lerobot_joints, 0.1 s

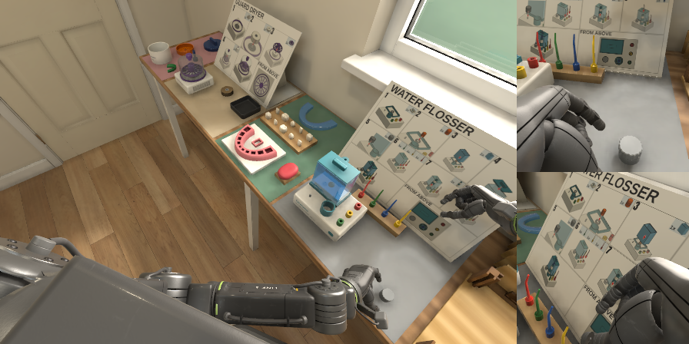R joints 21 55 -27 100 65 -49 33, 540 -263 175, 1 50 -87, 100 -3 -1, 12, tips 12 22 105, 12 57 106, 5 37 62, -9 34 55, -18 32 50. L joints 12 7 -71 98 -19 -52 96, 341 -176 55, 1 -64 -77, -100 -2 0, 36, tips 13 -6 104, 13 -72 105, 5 -37 62, -9 -33 56, -18 -33 50. Torso joints 805. Base. Camera 122 25 684, 56 22 -80, 37 -93 0
{"right_j1.pos": 21.2, "right_j2.pos": 54.6, "right_j3.pos": -26.7, "right_j4.pos": 100.4, "right_j5.pos": 64.9, "right_j6.pos": -49.1, "right_j7.pos": 33.5, "right_grip.pos": 15, "right_thumb_x.pos": 12.4, "right_thumb_y.pos": 22.0, "right_thumb_z.pos": 104.6, "right_index_x.pos": 12.5, "right_index_y.pos": 56.7, "right_index_z.pos": 105.6, "right_middle_x.pos": 5.2, "right_middle_y.pos": 36.6, "right_middle_z.pos": 62.3, "right_ring_x.pos": -8.5, "right_ring_y.pos": 33.9, "right_ring_z.pos": 55.5, "right_little_x.pos": -18.2, "right_little_y.pos": 32.4, "right_little_z.pos": 50.5, "left_j1.pos": 11.5, "left_j2.pos": 7.1, "left_j3.pos": -70.7, "left_j4.pos": 98.5, "left_j5.pos": -19.1, "left_j6.pos": -52.5, "left_j7.pos": 96.5, "left_grip.pos": 44, "left_thumb_x.pos": 12.8, "left_thumb_y.pos": -5.9, "left_thumb_z.pos": 104.5, "left_index_x.pos": 12.9, "left_index_y.pos": -71.7, "left_index_z.pos": 105.2, "left_middle_x.pos": 5.3, "left_middle_y.pos": -36.6, "left_middle_z.pos": 62.5, "left_ring_x.pos": -8.7, "left_ring_y.pos": -33.3, "left_ring_z.pos": 55.9, "left_little_x.pos": -17.7, "left_little_y.pos": -32.9, "left_little_z.pos": 50.2, "t1.pos": 804.6, "forward.pos": 0.0, "left.pos": 0.0, "turn_left.pos": 0.0}

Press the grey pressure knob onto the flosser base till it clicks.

{"right_j1.pos": 21.2, "right_j2.pos": 54.6, "right_j3.pos": -26.7, "right_j4.pos": 100.4, "right_j5.pos": 65.0, "right_j6.pos": -49.1, "right_j7.pos": 33.5, "right_grip.pos": 15, "right_thumb_x.pos": 12.4, "right_thumb_y.pos": 21.6, "right_thumb_z.pos": 104.6, "right_index_x.pos": 12.4, "right_index_y.pos": 56.3, "right_index_z.pos": 105.5, "right_middle_x.pos": 5.2, "right_middle_y.pos": 36.8, "right_middle_z.pos": 62.2, "right_ring_x.pos": -8.6, "right_ring_y.pos": 33.9, "right_ring_z.pos": 55.6, "right_little_x.pos": -17.8, "right_little_y.pos": 32.9, "right_little_z.pos": 50.2, "left_j1.pos": 12.8, "left_j2.pos": 7.2, "left_j3.pos": -70.5, "left_j4.pos": 93.2, "left_j5.pos": -19.1, "left_j6.pos": -47.8, "left_j7.pos": 98.4, "left_grip.pos": 32, "left_thumb_x.pos": 12.8, "left_thumb_y.pos": -16.9, "left_thumb_z.pos": 104.5, "left_index_x.pos": 13.0, "left_index_y.pos": -61.7, "left_index_z.pos": 105.2, "left_middle_x.pos": 5.3, "left_middle_y.pos": -36.6, "left_middle_z.pos": 61.5, "left_ring_x.pos": -8.7, "left_ring_y.pos": -34.3, "left_ring_z.pos": 54.9, "left_little_x.pos": -17.3, "left_little_y.pos": -32.9, "left_little_z.pos": 50.1, "t1.pos": 804.4, "forward.pos": 0.0, "left.pos": 0.1, "turn_left.pos": 0.0}
